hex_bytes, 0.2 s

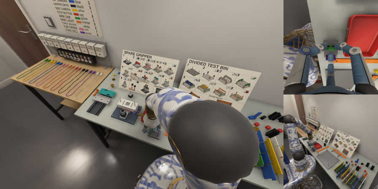R 52 622 292, 1 100 0, 77 0 64, 25, tips 0 -20 147, 18 10 147, -18 10 147. Base. Camera 1478, 0 75 67, 100 0 0

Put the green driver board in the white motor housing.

80180686D800800800D39800800800800800800800800800800800800
